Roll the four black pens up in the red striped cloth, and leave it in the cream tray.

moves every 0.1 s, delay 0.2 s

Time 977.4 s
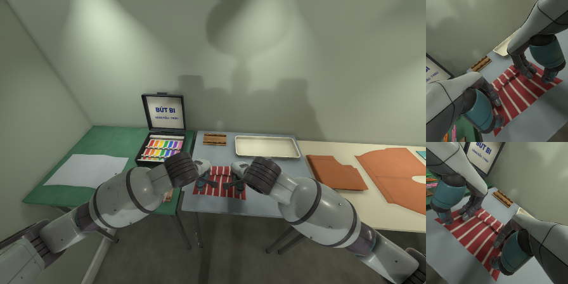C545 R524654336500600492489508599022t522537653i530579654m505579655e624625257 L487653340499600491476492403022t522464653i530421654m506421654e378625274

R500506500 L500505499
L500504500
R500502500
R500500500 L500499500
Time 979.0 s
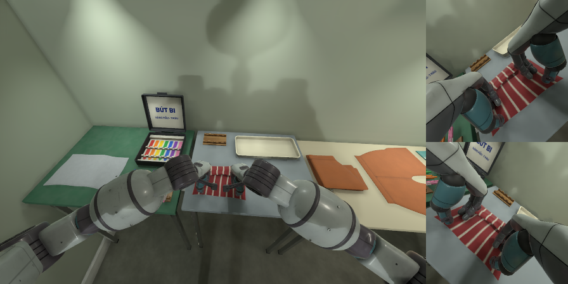C545 R524656336500600492489508599021t522537653i530579655m505579655e623626256 L487656339499600492476492403022t522464653i530421654m506421654e378625273

R500501497 L500501497
R500501494 L499501494
R499501491i499501500 L499501491
R499501488 L499501489i500500501
R499501487 L499501487
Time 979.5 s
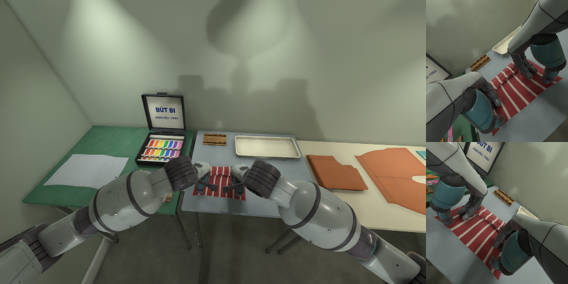C545 R524656335500600492489508599022t522537653i530579655m505579655e624626255 L487656338499600492476492403022t522464653i530421654m506421654e377626271

R499500487 L499500487
R499500487i500499500 L499501487i500501500
R498500489 L499501489
R499500491i501499500 L499501491
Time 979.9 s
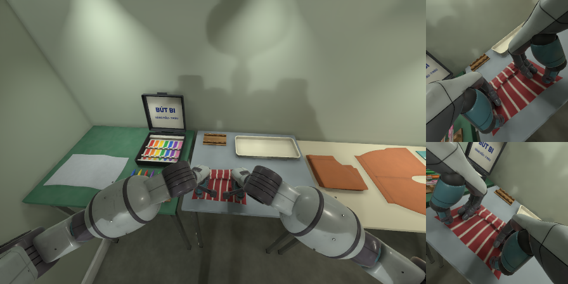C545 R523655330500600492489508599022t522537653i529580655m505579655e625626252 L487655333500600492476492403022t522464653i530420655m506421654e376626269

R500501494 L499500494
hold
hold
hold
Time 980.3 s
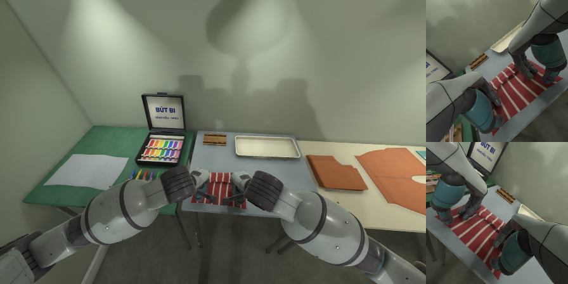C545 R523656326500600492489508599022t522537653i530580655m505579655e625627251 L486655329499600492476492403022t522464653i530421655m506421654e375626267

hold
Li500500499
hold
Ri499499500
Li500499500
hold
R500500500
hold
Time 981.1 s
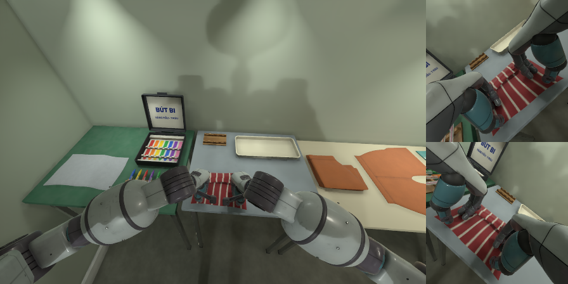C545 R523655326500600492489508599021t522537653i529579655m505579655e625627251 L486655329499600492476492403022t522464653i530421654m506421654e375626267

hold
Ri501500500
hold
Ri501501500
hold
hold
hold
hold
Ri499500500
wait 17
R500501499 L500501499
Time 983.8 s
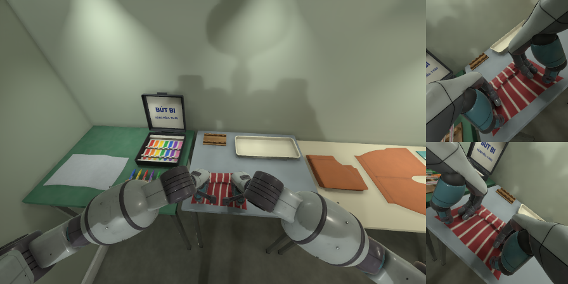C545 R523655326500600492489508599022t522537653i529579655m505579655e625627251 L486655329499600492476492403022t522464653i530421654m506421654e375626267

R499501497 L500502497
R499502493 L500502493
R499502489i501500500 L499502489
R499501486 L499502486
R499501485 L499501486i500500501
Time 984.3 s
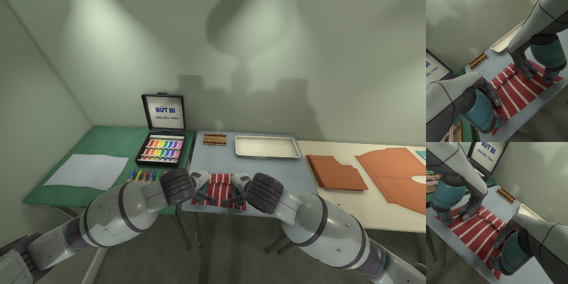C545 R523656324500600492489508599022t522537653i529579655m505579655e625627249 L486656327499600492476492403022t522464653i530421654m506421654e375627266

R499501486 L499501485
R499501486 L499501485
R499501486 L499501485
R499500486 L500501486
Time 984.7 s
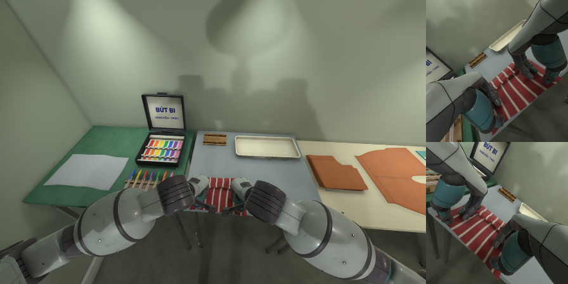C545 R523656318500600492489508599022t522537653i530579655m505579655e626627246 L486655321499600492476492403022t522464653i530421655m506421654e373627263

R499500489 L500501488
R499501492 L500501491
R500501495 L499501494
R500500497i499500500
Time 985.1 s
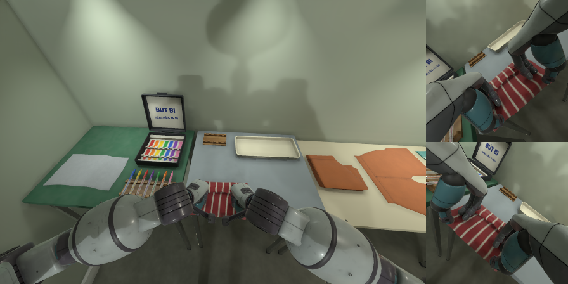C545 R522656313500600492489508599022t522537653i530579655m505579655e627628244 L486655316500600492476492403022t522464653i530421655m506421654e372628260

hold
Li500500499
hold
hold
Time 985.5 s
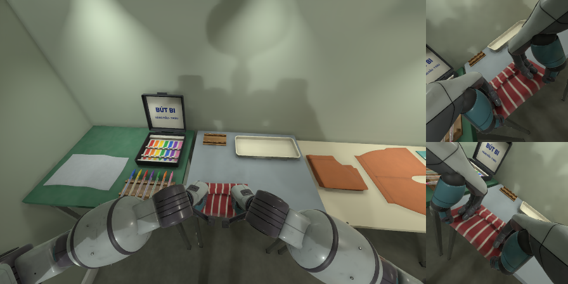C545 R522656313500600492489508599022t522537653i529579654m505579655e627628243 L485655316499600492476492403022t522464653i530421655m506421654e372628260

Ri501500500
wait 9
Li500500501
hold
hold
hold
hold
Li500499500
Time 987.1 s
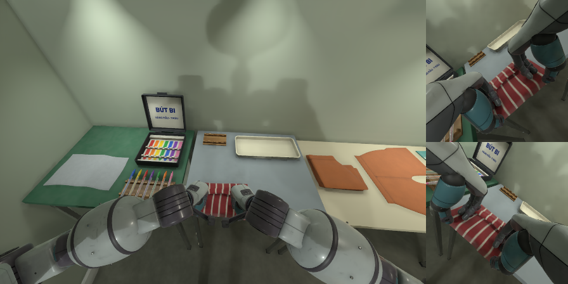C545 R522656313500600492489508599022t522537653i529579654m505579655e627628243 L485656316499600492476492403022t522464653i530421654m506421654e372628260

Ri499500500
hold
hold
hold
hold
hold
hold
hold
hold
Li500499500
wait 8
Li501499500
hold
hold
hold
hold
Li499499500
hold
hold
Li500499501
hold
hold
hold
Li500499500
hold
Ri501500500
hold
hold
hold
Li500500501
hold
hold
hold
L500501500
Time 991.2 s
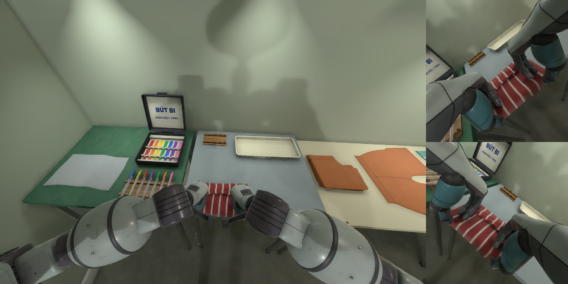C545 R522656313500600492489508599021t522537653i530579654m505579655e627628243 L485655316499600492476492403022t522464653i530421655m506421654e372628260

Li500499499
Ri499500500
hold
hold
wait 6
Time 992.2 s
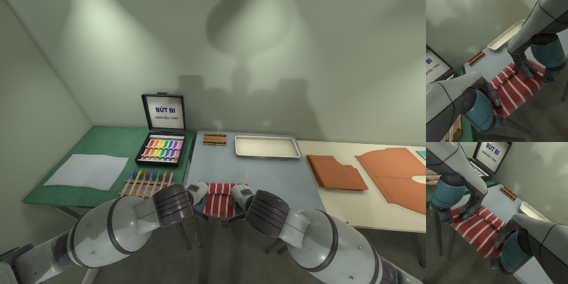C545 R522656313500600492489508599021t522537653i529579654m505579655e627628243 L485656316499600492476492403022t522464653i530421654m506421654e372628260

hold
Li500500501
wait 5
Ri501500500
hold
hold
hold
Li501499499
hold
hold
Li500499500
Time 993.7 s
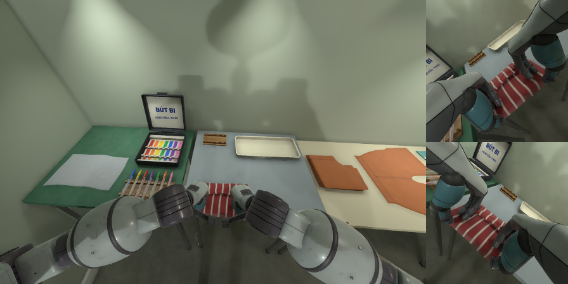C545 R522656313500600492489508599021t522537653i530579654m505579655e627628243 L485656316499600492476492403022t522464653i530421654m506421654e372628260

hold
Li499500500
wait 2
R500499499502501500500 L500498499502500500500
R499497497506501500500 L500496496506500500500
R499495495508500500500 L500494494508500500500
R499494495509500500500 L500493493509500499500
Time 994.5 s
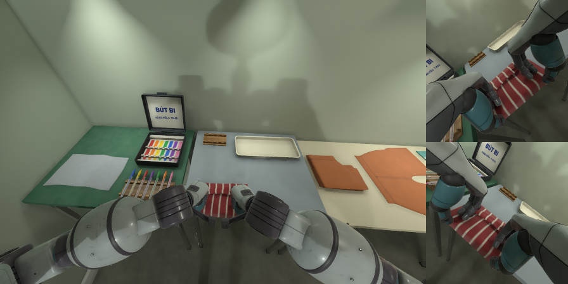C545 R522655312500600495490505599021t522537653i530579654m505579655e627628241 L485655315499600495476495403022t522464653i530420654m506421654e372628259

R499496497507500500500 L500495495507501499500
R500499499504500500500
L500500500501500500500
R500500500
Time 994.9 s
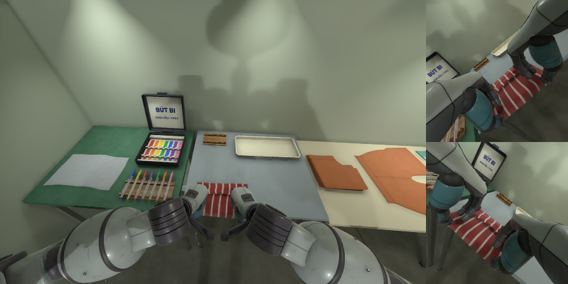C545 R522653312500600505490495599021t522537653i530579654m505579655e628628238 L485653314500600504475504403022t522464653i530420654m506421654e370627256

Rt500499500i500501500m500501500 L501500500t500502500i500499500m500498500
R500500499501500500500t500495500i500505500m500505500 L500500499501500500500t500505500i500495500m500495500
R500500498504500500500t500492500i500508500m500508500 L500500498504500500500t500508500i500492500m500491500
R500501496508500499500t500489500i500511500m500510500 L500501496507500500500t500510500i500489500m500489500
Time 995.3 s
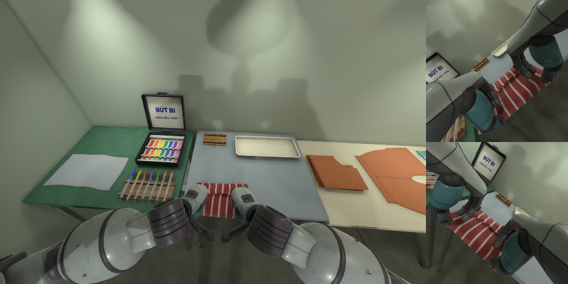C545 R522653311500600505490495599024t522536653i530580654m505580655e628628238 L486653314500600505475505403026t522465653i530419654m506419654e370628255

R499502494511500499500t500489500i500511500m500511500 L501503495511500499500t500511500i500489500m500489500
R499503494513500499500t500488500i500511500m500511500e505500480 L501504495514500499500t500512500i500489500m500489500
R500504494515500499500t500490500i500509500m500509500 L500504494515500499500i500492500m500492500
R500505495515500499500 L500504493515500499500e491498478
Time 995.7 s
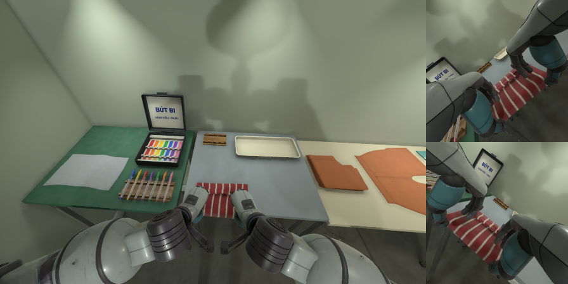C545 R522654310501598519490481598050t522523653i530593654m505594655e630629231 L486654313501598519476519405051t521478653i530406654m506406654e368628249

R499506494515500499500 L499505494515500499500
R499507495516500499500e502501478 L500506495516500499500
R499508496516500499500 L500507496516500499500
R500509497515500499500 L501507497516500498500
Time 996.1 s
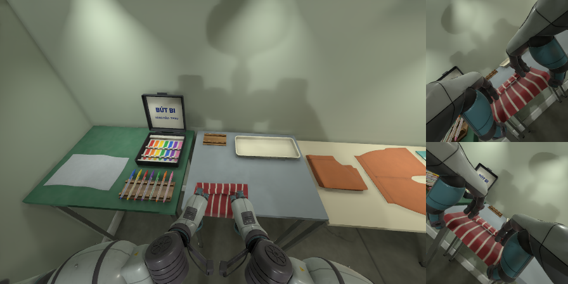C545 R522655309502592540489460591062t521517653i530599654m505599655e631629222 L486655311502592540476539411061t521483653i530401654m506401654e365628240

R500509498515500499500 L500507498515500498500
R500511499515500499500 L500510498515500499500e498499484
R499511500516500499500 L501511499515500499500
R499512500515500499500e496503490 L501511500515500499500
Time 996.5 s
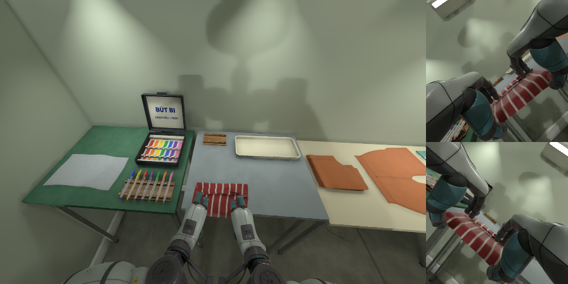C545 R521658309504581559489442581062t521516653i530599654m505599655e631629214 L486657311504581558477558422061t521483653i530401654m506401654e364629232

R499513500514500499500 L501512500514500499500
R500510502512500499500 L501510501512500499500
R500508501508500499500 L501507501508500499500
R500505501504500499500 L501504501505500500500
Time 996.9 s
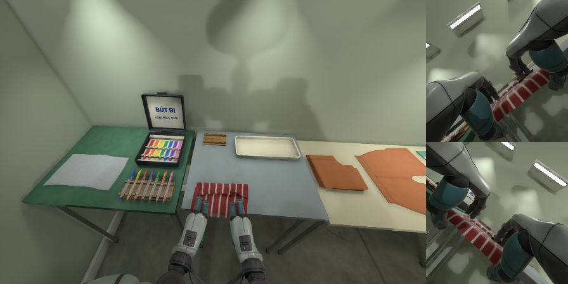C545 R521662310505567574488427567062t521516653i530599654m505599655e630630210 L487661312505568573478572434061t521483653i530401654m506401654e365630227

hold
hold
hold
hold
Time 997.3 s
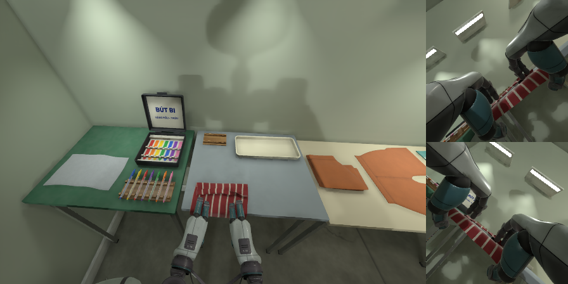C545 R521663310505565576487425565062t521516653i530599654m505599655e629631209 L487662312505565576478575438061t521483653i530401654m506401654e366631227

hold
hold
hold
hold
hold
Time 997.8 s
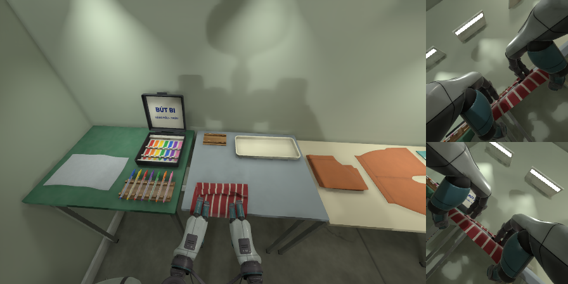C545 R521663310505565576487425565062t521516653i530599654m505599655e629631209 L487662312505565576478575438061t521483653i530401654m506401654e366631227

L500500501
R500501502 L500500503
R500501505 L500500505
R501501506 L500501506
R501500506 L500501506
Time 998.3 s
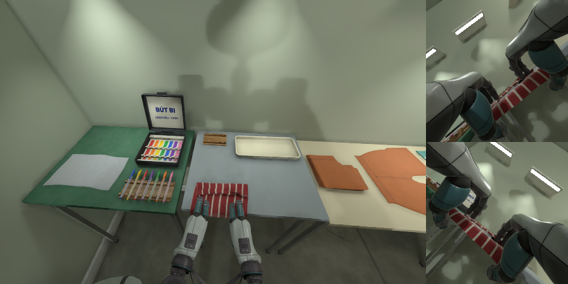C545 R521663311505565576487425565062t521516653i530599654m505599655e629631210 L487662313504565576478575438061t521483653i530401654m506401654e366631227

R500500506 L500500505
R500500506 L500500505
R500500505 L500500506
R501500505 L500500506
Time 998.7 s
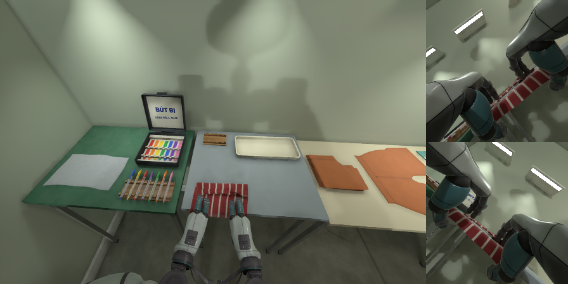C545 R521664313505565576487425565062t521516653i530599654m505599655e629631211 L487662315504565576478575438061t521483653i530401654m506401654e367631228

R501499506 L501499506
R501498506 L501499506e500498507
R500498506 L501498506
R500498504 L500498504
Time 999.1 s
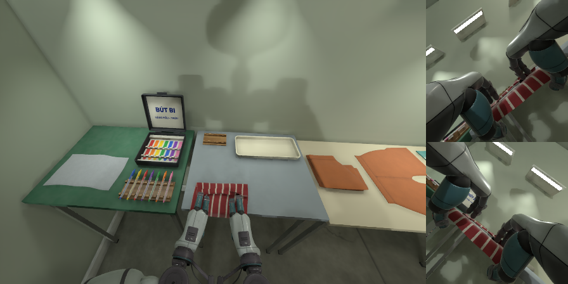C545 R522663316505565576487425565062t521516653i530599654m505599655e628631212 L487662318505565576478575438061t521483653i530401654m506401654e367631230

R500498500 L500498501
R500496496 L500497498
R500496494 L500497497
R500496495 L500497496
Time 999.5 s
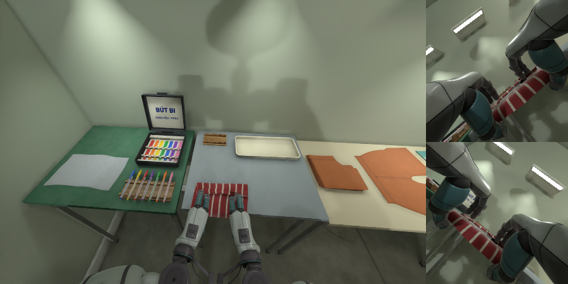C545 R522662316505565576487425565062t521516653i530599654m505599655e628631213 L487661319505565576478575438061t521483653i530401654m506401654e367631231

R499496496e502499501 L499496497
R499496497 L499496497
R500495497 L500496498
R500495497 L500496497
